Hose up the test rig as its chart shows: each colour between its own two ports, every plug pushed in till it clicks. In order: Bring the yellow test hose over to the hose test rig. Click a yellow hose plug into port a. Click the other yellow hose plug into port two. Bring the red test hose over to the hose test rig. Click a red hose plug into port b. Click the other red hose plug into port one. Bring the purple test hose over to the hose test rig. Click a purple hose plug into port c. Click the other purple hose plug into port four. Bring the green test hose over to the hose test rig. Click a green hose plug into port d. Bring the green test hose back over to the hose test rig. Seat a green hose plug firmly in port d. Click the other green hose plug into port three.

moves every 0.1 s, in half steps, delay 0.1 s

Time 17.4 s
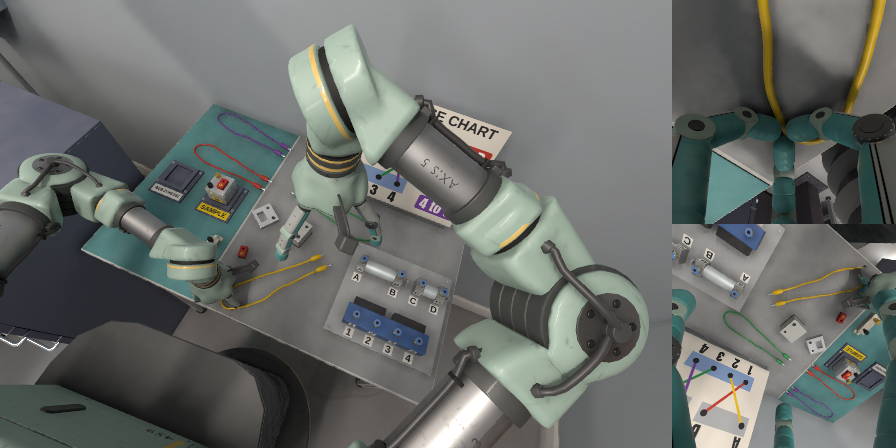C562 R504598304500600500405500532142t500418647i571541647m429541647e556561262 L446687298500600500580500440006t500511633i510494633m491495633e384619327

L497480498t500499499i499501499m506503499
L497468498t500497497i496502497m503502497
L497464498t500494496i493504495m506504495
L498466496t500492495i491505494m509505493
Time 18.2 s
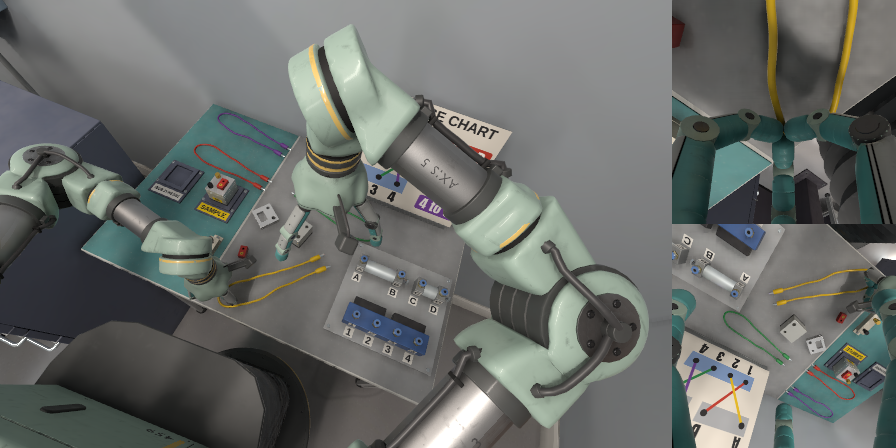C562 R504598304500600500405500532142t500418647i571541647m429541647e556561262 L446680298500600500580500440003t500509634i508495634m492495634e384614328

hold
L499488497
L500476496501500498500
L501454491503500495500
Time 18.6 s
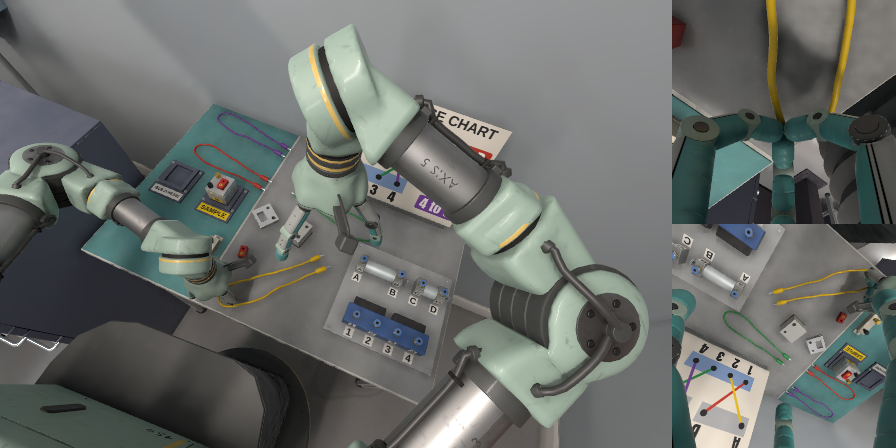C562 R504598304500600500405500532142t500418647i571541647m429541647e556561262 L446679298500600500580500440003t500509634i508495634m492495634e384614329

L503434488506500494500e505470508
L502414485506500494500
L505400484507500493500
L509392489507500493500
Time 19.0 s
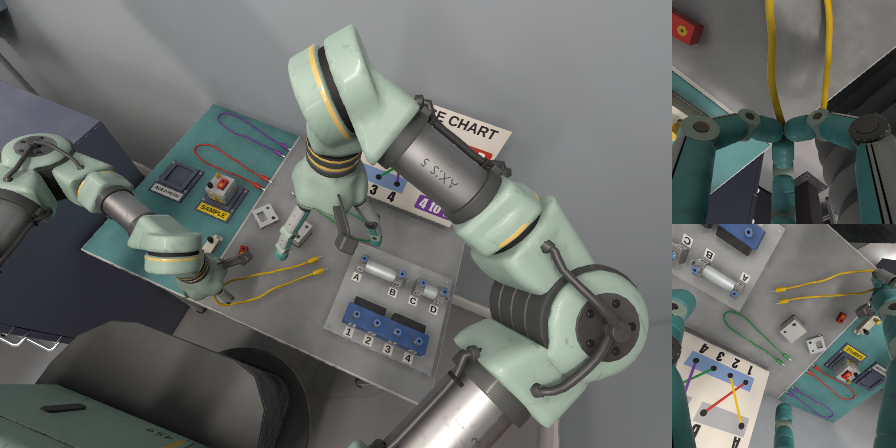C562 R504598304500600500405500532142t500418647i571541647m429541647e556561262 L447669296503600503580499440003t500509634i508495634m492495634e385608330

L515390491507500493500
L519394496507500493500
L521402497506500494500
L521418501504500493500
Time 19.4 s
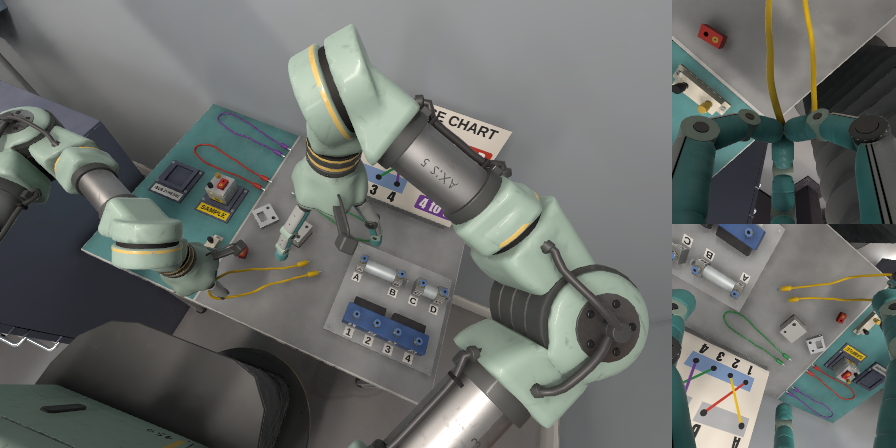C562 R504598304500600500405500532142t500418647i571541647m429541647e556561262 L449650295508599507580498440003t500509634i508495634m492494634e388595331

L519432503503500495500
L519448503503500495500
L519458503
L519466503504500498500
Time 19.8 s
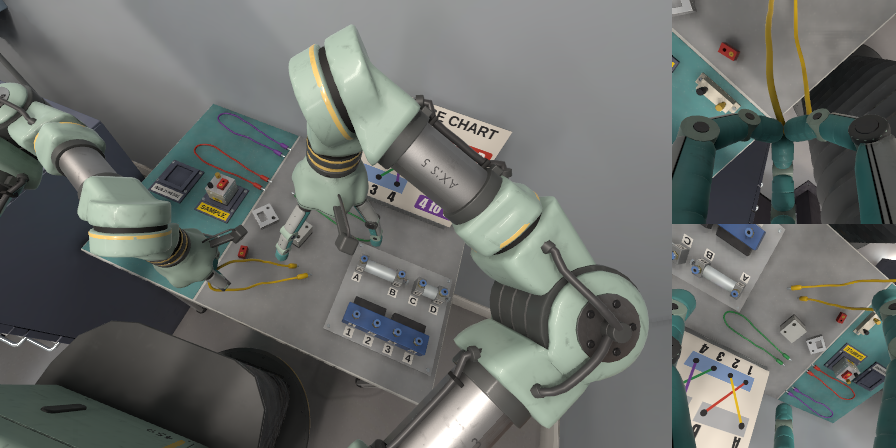C562 R504598304500600500405500532142t500418647i571541647m429541647e556561262 L453637296511599510580497439003t500509634i508495634m492494634e391586331

L519468503505500496500
L519468503
L519468503503500495500e511488497
L518468505
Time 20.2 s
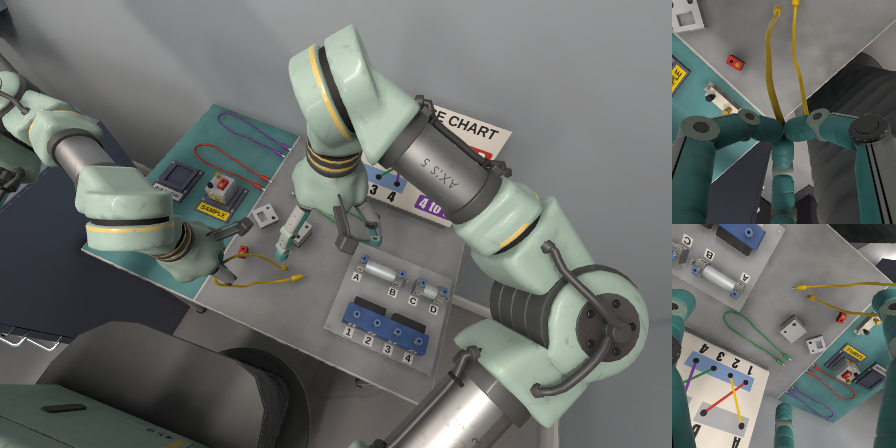C562 R504598304500600500405500532142t500418647i571541647m429541647e556561262 L457631297513598512580497439003t500509634i508495634m493494634e394581331

L519470507503500495500
L522472509
L527476510505500496500
L529476511505500496500
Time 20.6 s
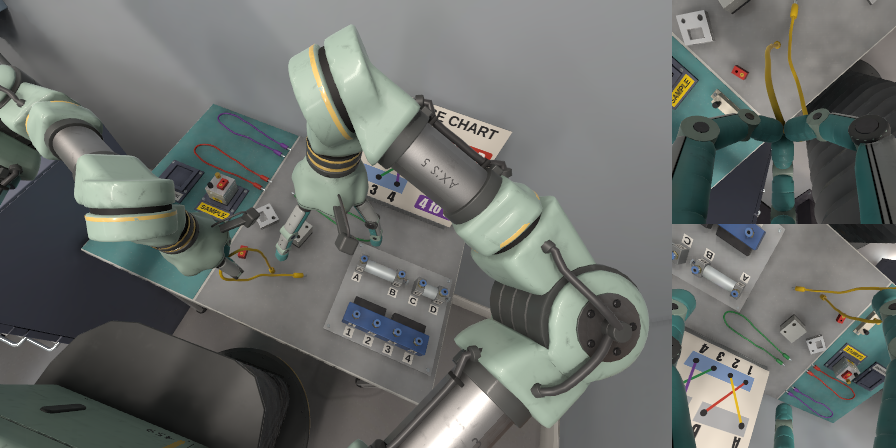C562 R504598304500600500405500532142t500418647i571541647m429541647e556561262 L461626298515598514580496439003t500509634i508495634m493494634e396578330

L529478511506500494500
L525480509
L522482507503500495500
L516484505
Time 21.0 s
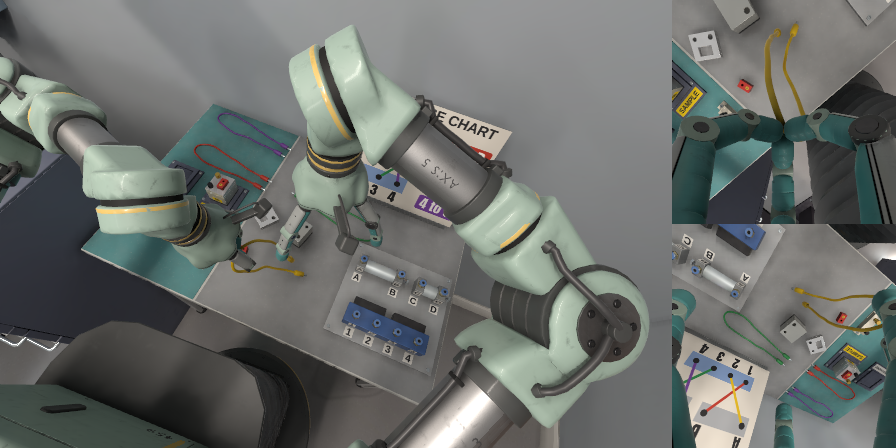C562 R504598304500600500405500532142t500418647i571541647m429541647e556561262 L466622300518597516579496439003t500509634i508494634m493494634e399575329

L510482504
L504476500
L501470498
L498458499
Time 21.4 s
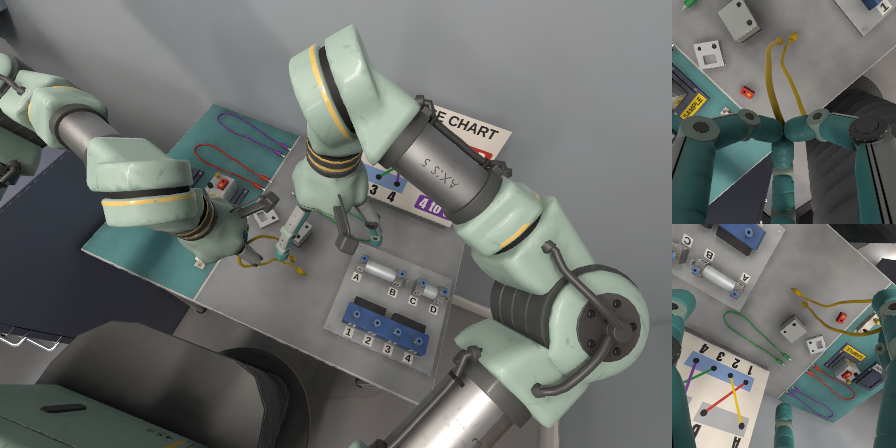C562 R504598304500600500405500532142t500418647i571541647m429541647e556561262 L469620301519597517579495439003t500509634i508494634m492494634e400573329

L497450498
L497442498
L498440496
L498436499
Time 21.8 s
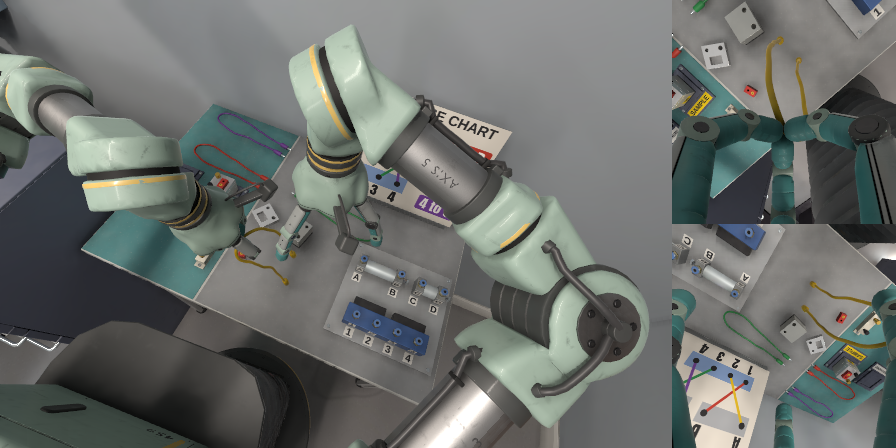C562 R504598304500600500405500532142t500418647i571541647m429541647e556561262 L469612301519597517579495439003t500509634i508494634m493494634e400567327

L498436499e497464489
L498436499e499464487
L498440499e499466487
L497448498
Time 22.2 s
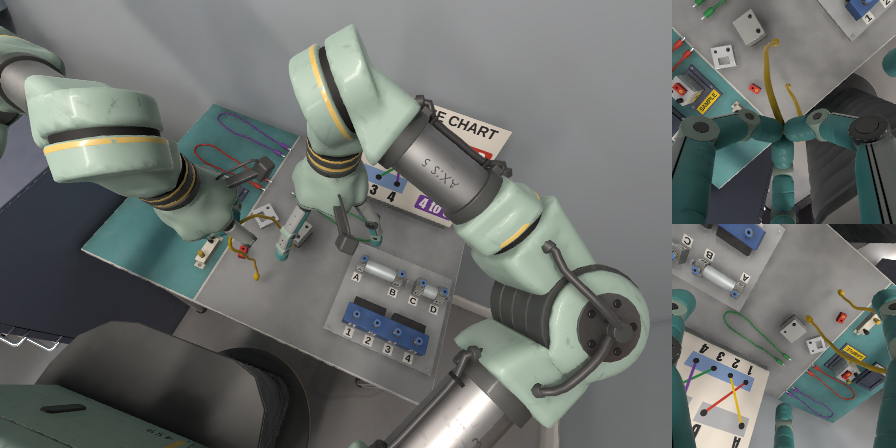C562 R504598304500600500405500532142t500418647i571541647m429541647e556561262 L469600302519597517579495439003t500509634i508494634m493494634e399560325

L497456498
L497470498
L497480498
hold
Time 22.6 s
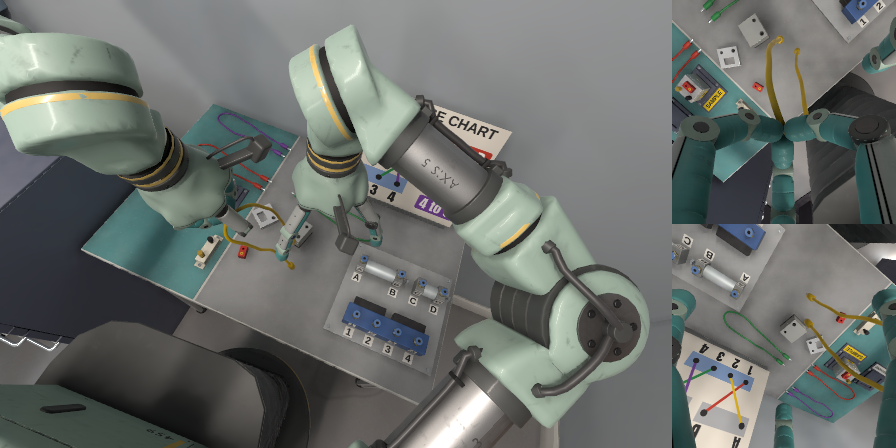C562 R504598304500600500405500532142t500418647i571541647m429541647e556561262 L469593302519597517579495439003t500509634i508494634m493494634e399554323

hold
hold
hold
B501499493
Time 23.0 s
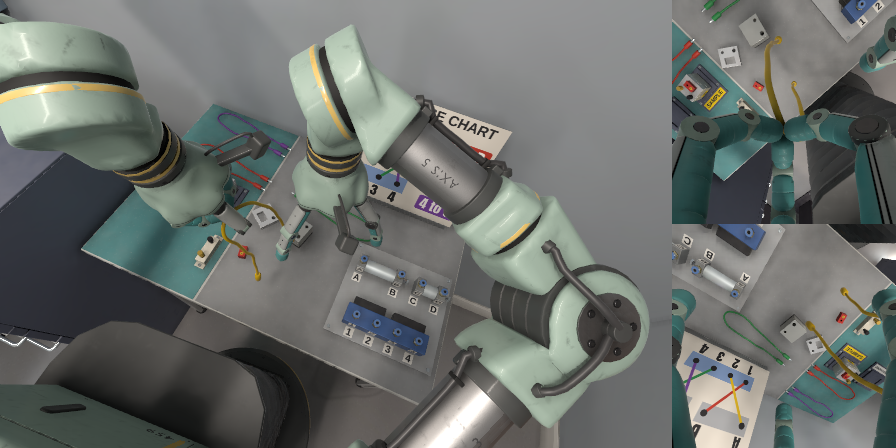C562 R504598304500600500405500532142t500418647i571541647m429541647e556561262 L469592302519597517579495439003t500509634i508494634m493494634e398554323

B502497479
B503494463
B504491448
B505489437
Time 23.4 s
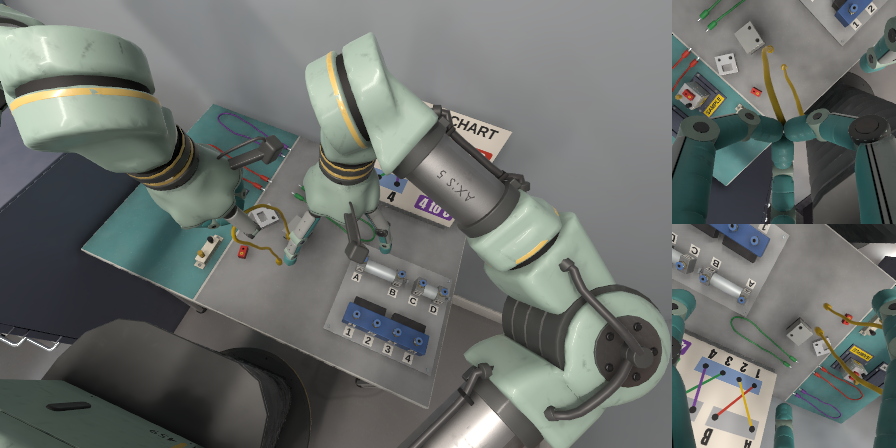C562 R509598300500600500407500537142t500418647i571541647m429541647e560561256 L474592300520597516576495435003t500509634i508494634m493494634e406554325

L506496494 B506488431
B506488430
B506489433
B505491441
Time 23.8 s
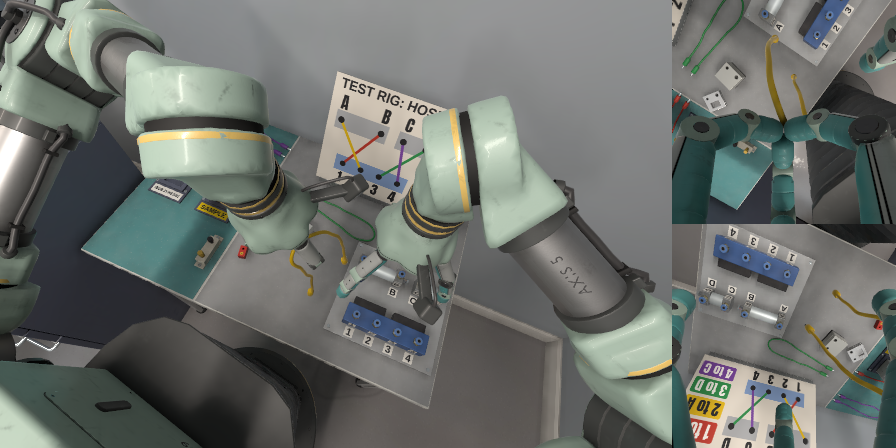C562 R531598285500600500416500554142t500418647i571541647m429541647e571561232 L497592291522597512562495422003t500509634i508494634m493494634e433553329

B504493454
B502495470
B501497486
hold
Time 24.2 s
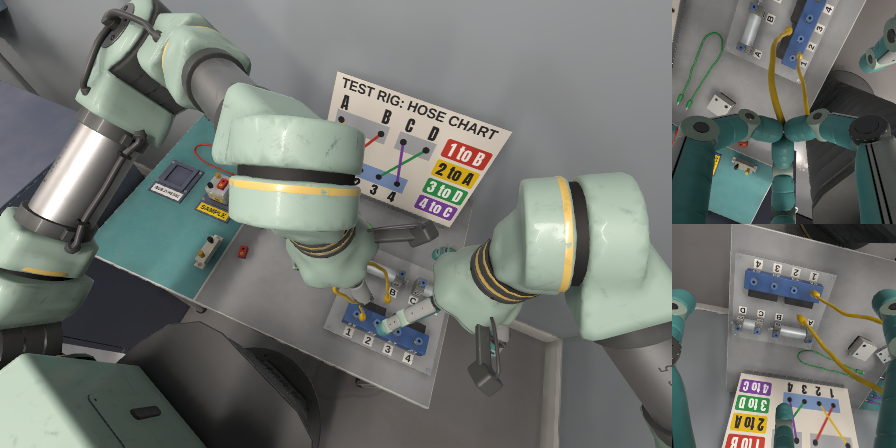C562 R544598271500600500424500565142t500418647i571541647m429541647e576561214 L511591282524597509550495414003t500509634i508495634m493494634e453553329

hold
hold
hold
hold
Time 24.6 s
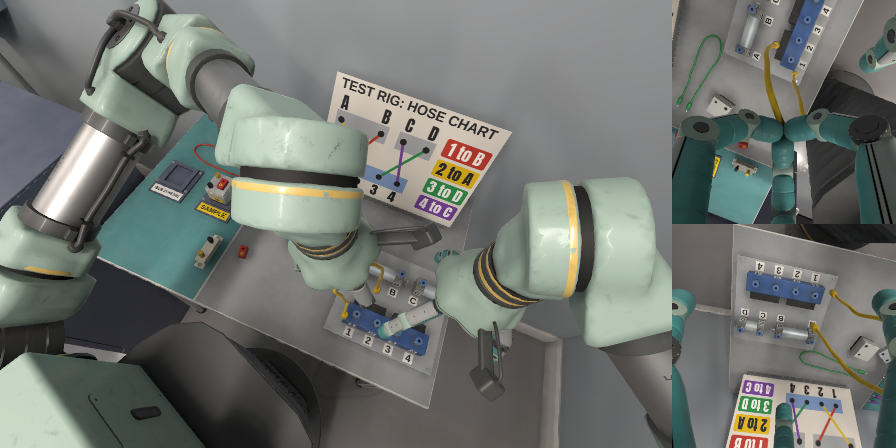C562 R544598271500600500425500566142t500418647i571541647m429541647e576561213 L511591282524597508550495413003t500509634i508494634m492494634e454553329

hold
hold
hold
hold
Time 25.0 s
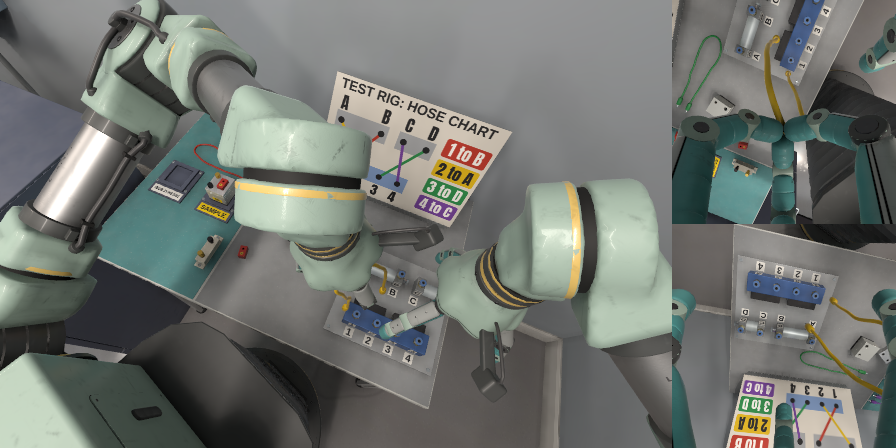C562 R544598271500600500425500566142t500418647i571541647m429541647e576561213 L511592282524597508550495413003t500509634i508494634m492494634e454553329

hold
hold
hold
hold
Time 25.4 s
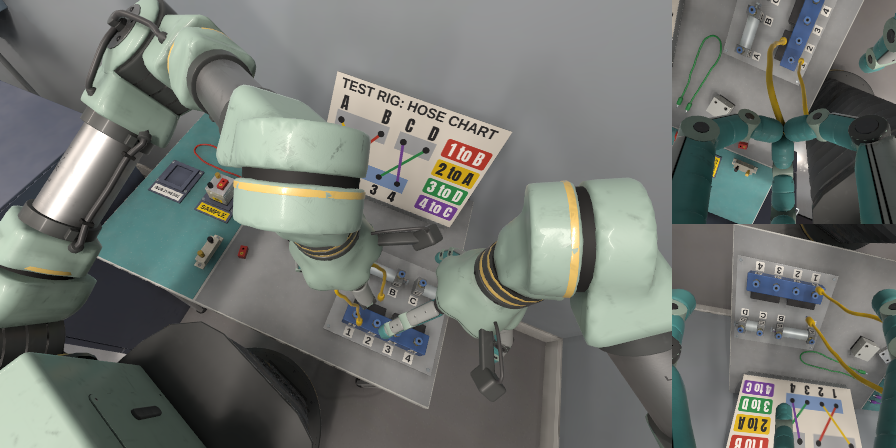C562 R544598271500600500425500566142t500418647i571541647m429541647e576561213 L511591282524597508550495413003t500509634i508494634m493494634e454553329

L498498499500498500500
L498498499498496499500
L500498500498492499500
L501498503497490498500
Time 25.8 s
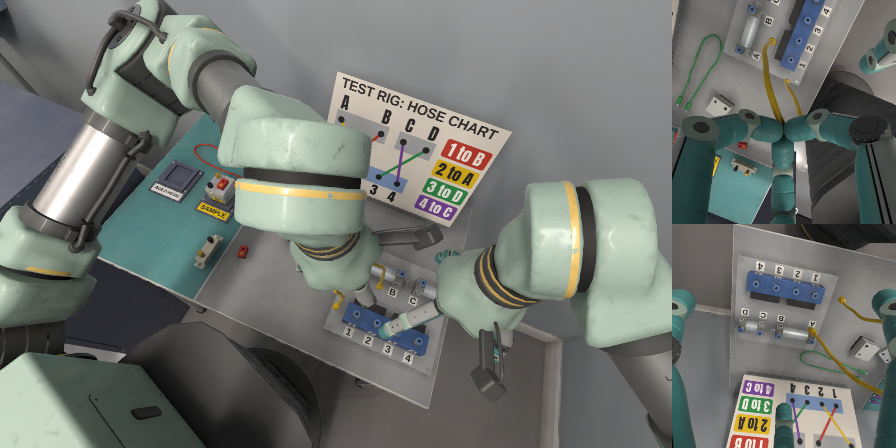C562 R544598271500600500425500566142t500418647i571541647m429541647e576561213 L511592282524597508551495414003t500509634i508494634m493494634e454553329

L502498504495484497500
L502498504494482498500
L502498504492476497500
L504498505490472496500
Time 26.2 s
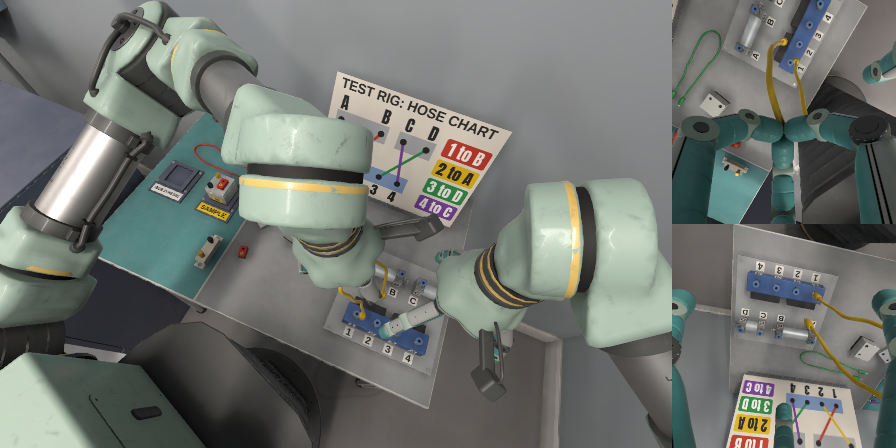C562 R544598271500600500425500566142t500418647i571541647m429541647e576561213 L512592283524597508558492419003t500509634i508494634m493494634e454554329

L506498506489466495500
L509498508488464497500
L509498508488460497500
L509498508486458496500
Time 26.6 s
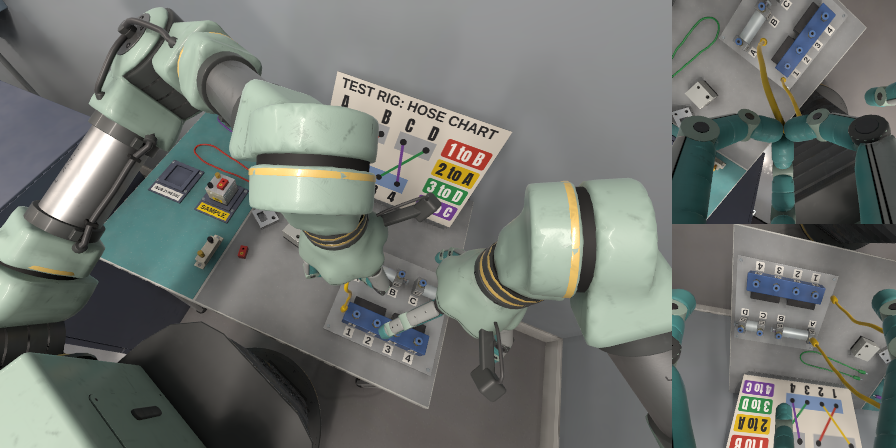C562 R544598271500600500425500566142t500418647i571541647m429541647e576561213 L514592284525597506572486432003t500509634i508494634m493494634e455556330

L509498508486456496500
L511498509486456496500
L511498509486456496500
L511498509486458496500e510524504
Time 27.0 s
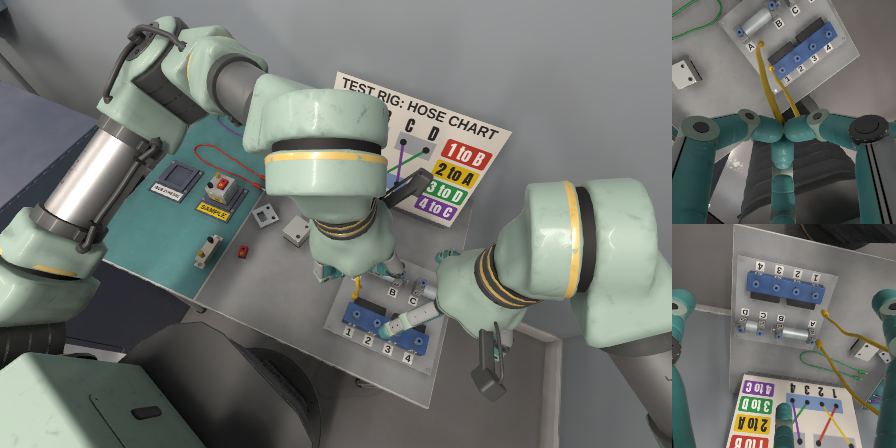C562 R544598271500600500425500566142t500418647i571541647m429541647e576561213 L516592286525597504587479456003t500509634i508494634m493494634e456559330

L511498509485458498500
L511498509485456498500
L511496509485456498500
L509498508485456498500
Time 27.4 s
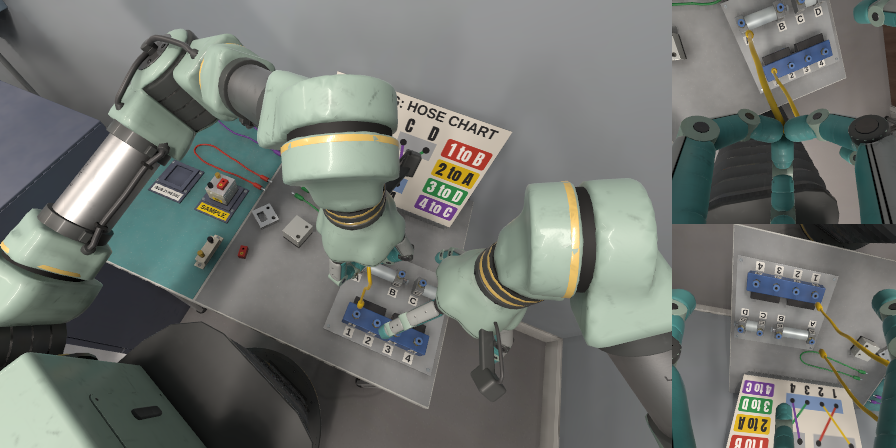C562 R544598271500600500425500566142t500418647i571541647m429541647e576561213 L519592288526597502595475483003t500509634i508494634m493494634e457562331

L508498510485458498500
L510498511485458498500
L510498511487456499500
L511498509486456500500
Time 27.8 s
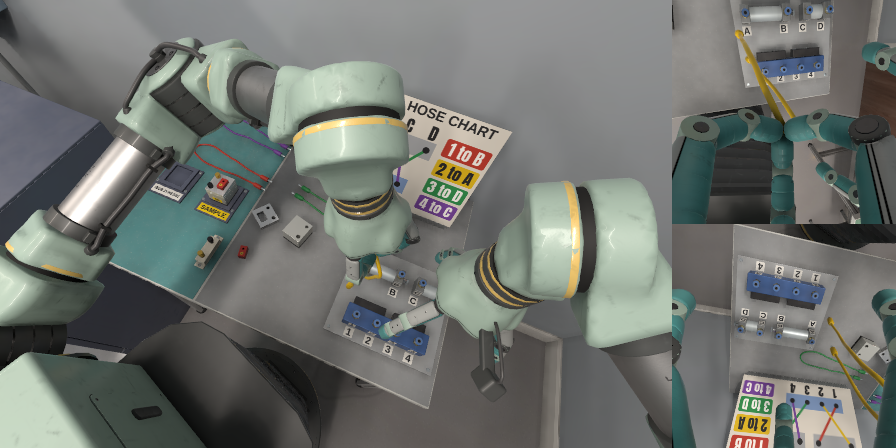C562 R544598271500600500425500566142t500418647i571541647m429541647e576561213 L521592289527596500596473511003t500509634i508494634m493494634e458565331

L511498509486456500500
L511498509484458499500
L511498509484458499500e511526502
L511498509484458499500
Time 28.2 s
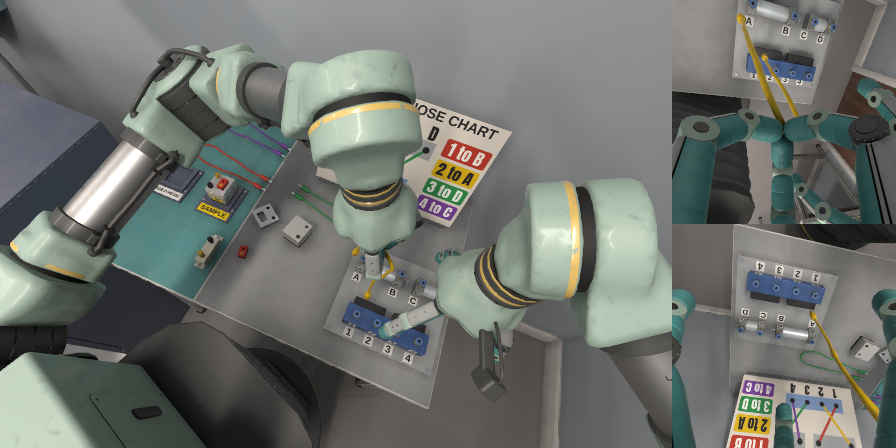C562 R544598271500600500425500566142t500418647i571541647m429541647e576561213 L523592291527596498589476539003t500509634i508495634m493494634e459567331

L511498509484456499500
L511498509486456500500
L511498509486456500500
L511498509486458500500
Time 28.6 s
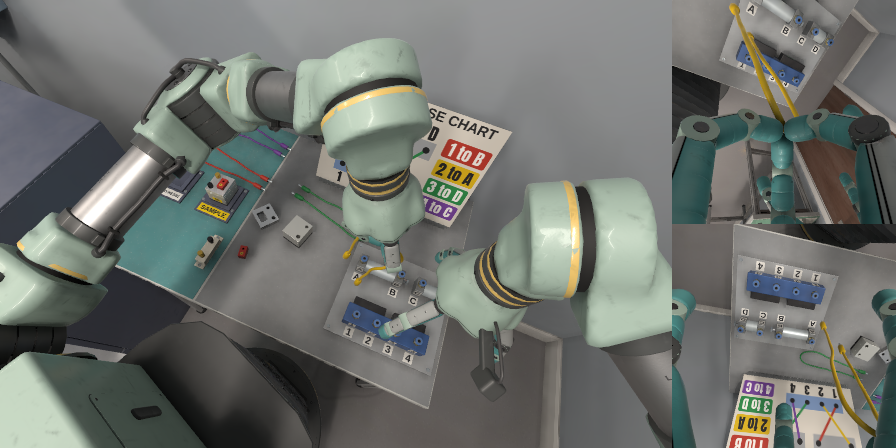C562 R544598271500600500425500566142t500418647i571541647m429541647e576561213 L526592293528596496574481564003t500509634i508495634m493494634e461571331

L511500509484458499500
R497498501t500504500i497498500m503498500 L509500508483458501500e502510501
R501506506501496503500t500512500i490494500m510494500 L509498508483456501500
R507514516500488507500i490494500m510494500 L508496510485456502500
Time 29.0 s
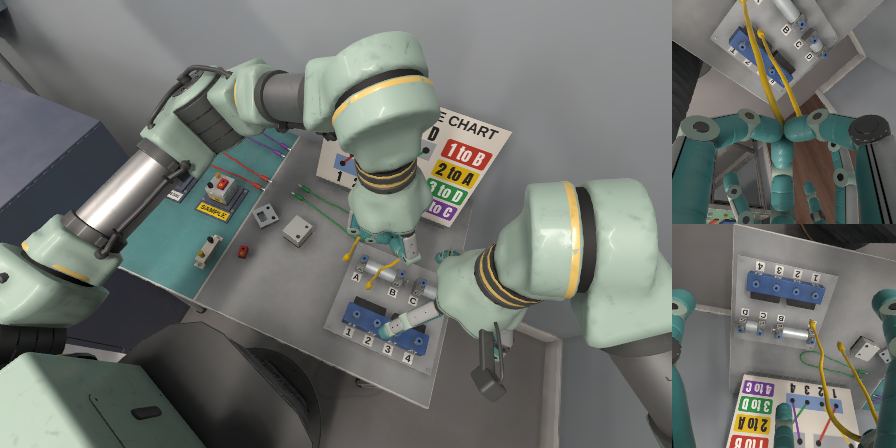C562 R544598271500600500425500566142t500419647i570540647m430540647e576561213 L528593295529596494555489583003t500509634i508495634m493494634e462573331

R516532531498476515500t500510499i491495499m509495499 L509496508485458502500
R522550547499466521500t500507499i491495499m509495499 L511498509485458502500
R529566563501456529500t500506500i490495500m510495500 L511498509483458501500e503504499
R532576572505448534500t500505500i489494500m511494500 L511500509482458503500
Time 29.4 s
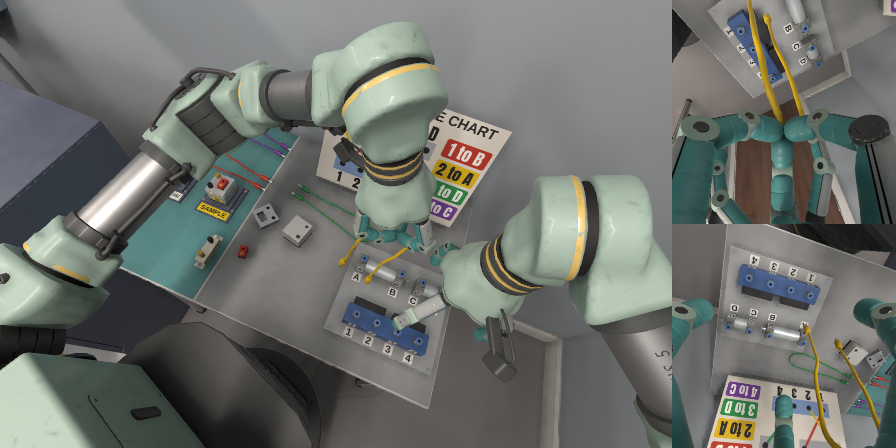C562 R547603276492600498417494556117t500433646i558533647m442533647e577565215 L530592296529595492530498595003t500509634i508495634m493494634e463574331

R535580576508446536500t500506500i489494500m511494500 L509498508483458504500
R535582576511446535500t500507500i490494500m510494500 L509498508483458504500
R535584576515446536500t500508500i490494500m510494500 L509498508485458502500
R530584576517448537500t500509500i490494500m510494500 L507498507485460502500e503504499
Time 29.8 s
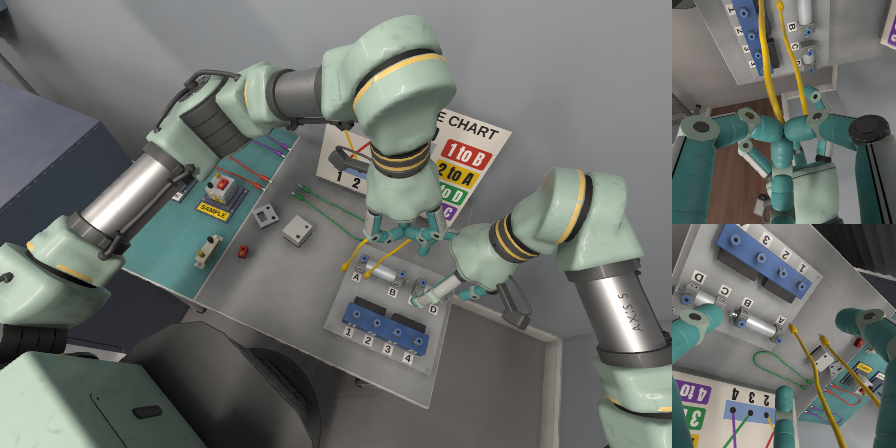C562 R553618289471596495407473527093t500440646i545526646m455526646e576576223 L533592298530595490504509599003t500509634i508495634m493494634e463575331

R520580567518456532500t500509500i496497500m504497500 L507498507486464503500
R504572554516464527500t500509500i496497500m504497500 L506496506486468503500
R480562535513476517500t500511500i498499500 L504498505489472503500
R462552516508484510500t500503500i494497499m506497499 L502496504490476501500
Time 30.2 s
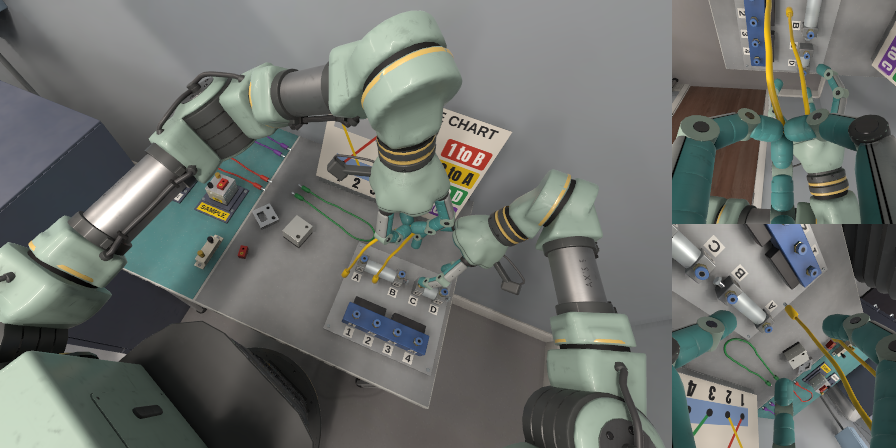C562 R557632302453588493412452497074t500451646i537521647m463521647e570585236 L535593300531594488481518596003t500509634i508495634m493494634e464576331

R450540501t500510498i484491496m516491496 L503496502493482500500
R448530496t500502500i498499500m502499500 L502498501494486501500
R458520495t500511498i492495498m508496498 L500498500496490502500
R470512495t500499501i508505502m492505502
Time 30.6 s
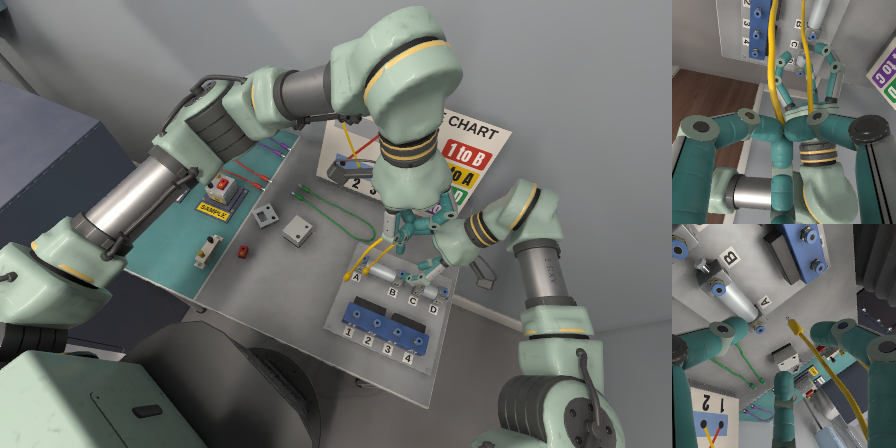C562 R549641304449586492415449489052t500460645i527515645m473515645e569592238 L536593301532594487469523592003t500509634i508495634m493494634e465577330

R483506497
L498498499500498500500
hold
hold
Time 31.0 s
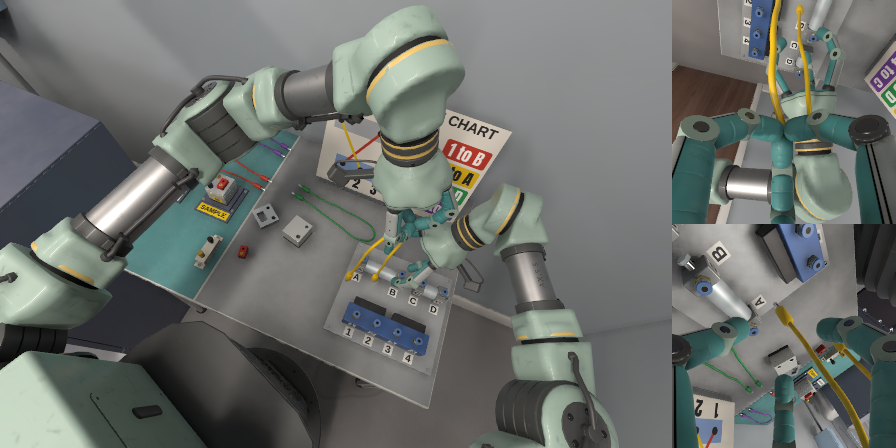C562 R546643304449586493415449489063t500460646i534520646m466520646e569594237 L536593301531594487466524591003t500509634i508495634m493494634e465577330

hold
hold
R498496496
R496496495
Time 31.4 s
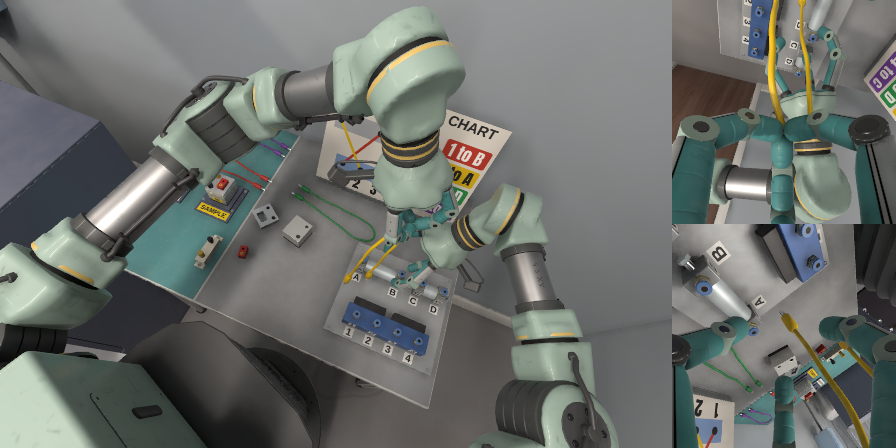C562 R546643304449586493415449489064t500460646i535520647m465520647e569594237 L536593301531594487465524591003t500509634i508495634m493494634e465577330

R494494494
hold
hold
R497498498
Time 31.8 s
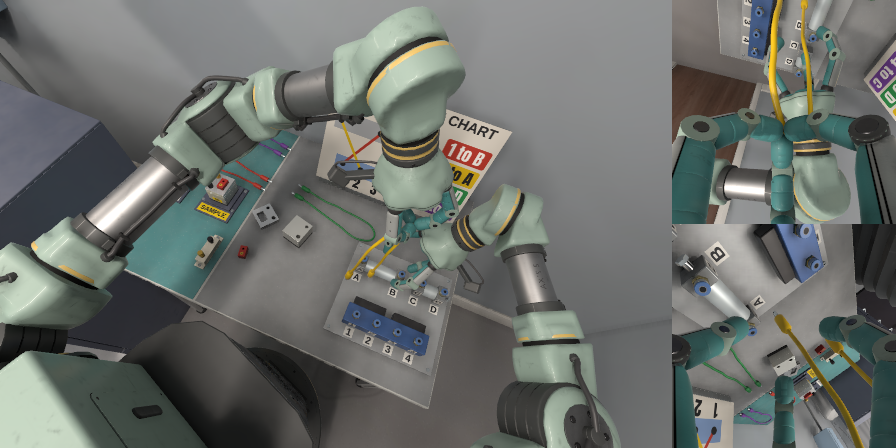C562 R545643303449586493415449489064t500460646i535520647m465520647e570594237 L536593301531594487465524591003t500509634i508495634m493494634e465577330

hold
hold
hold
hold
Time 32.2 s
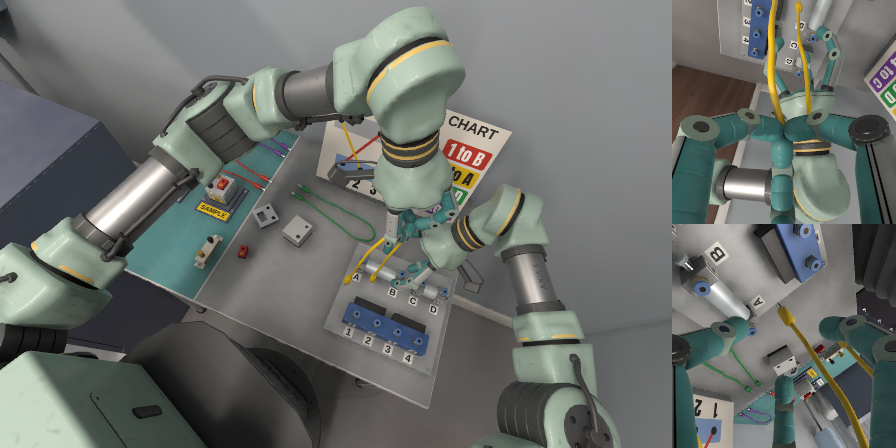C562 R545643303449586493415449489064t500460646i535520647m465520647e570594237 L536593301531594487465524591003t500509634i508495634m493494634e465577330

hold
hold
hold
hold
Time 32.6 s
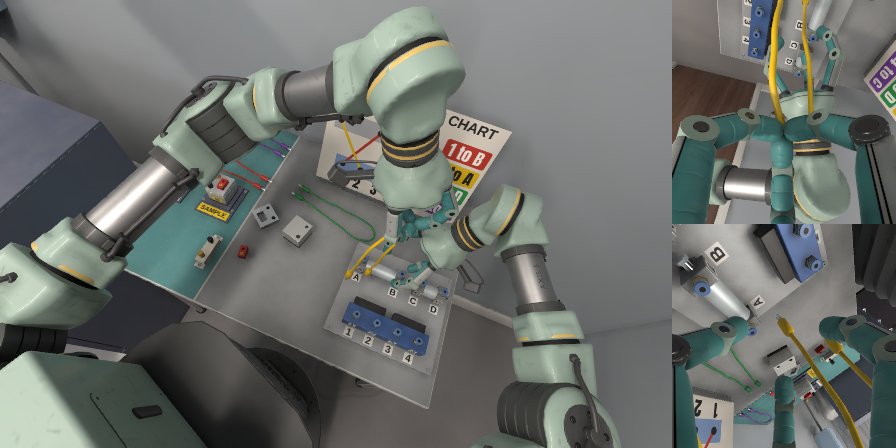C562 R545643303449586493415449489064t500460646i535520647m465520647e570594237 L536593301531594487465524591003t500509634i508495634m493494634e465577330

R497498498t500501500i499499500m501500500
R491504499i498499500m502499500
R483512501502500501500t500506499i493496498m507496498
R469524504t500501500i498499500m502499500
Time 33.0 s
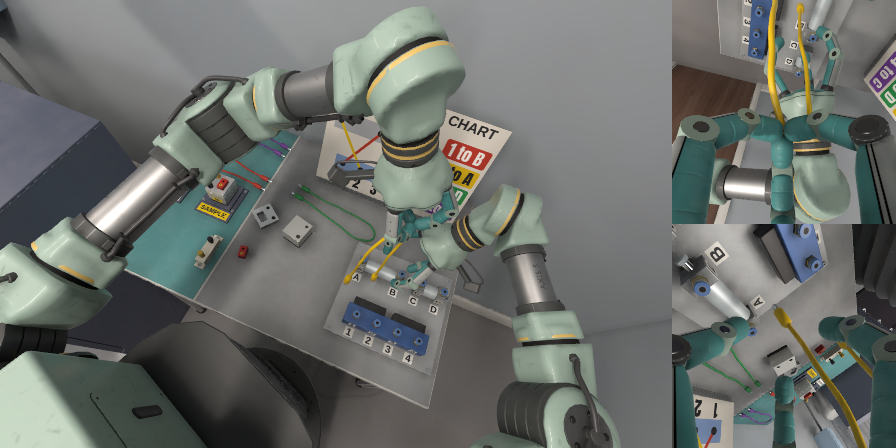C562 R545643303449586493415449489063t500460646i534520647m466520647e570594237 L536593301531594487465524591003t500509634i508495634m493494634e465577330

R461536506t500506499i492495498m508495498
R456544506t500501501i501500501m499500501
R460544503t500504499i496497499m504497499
R465542499t500499501i503502501m497502501
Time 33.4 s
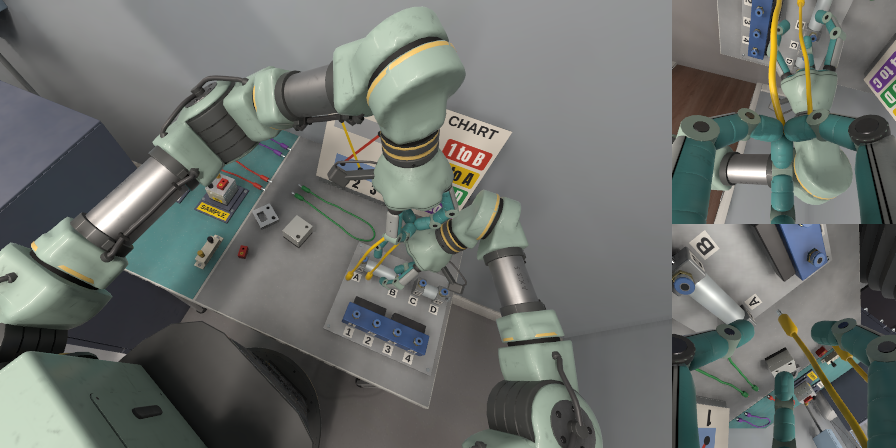C562 R540649305449586493415448488051t500465646i528516645m472516645e569599238 L536593301531594487465524591003t500509634i508495634m493494634e465577330

R471536498
R479530496
R484520495t500499500
R490510496
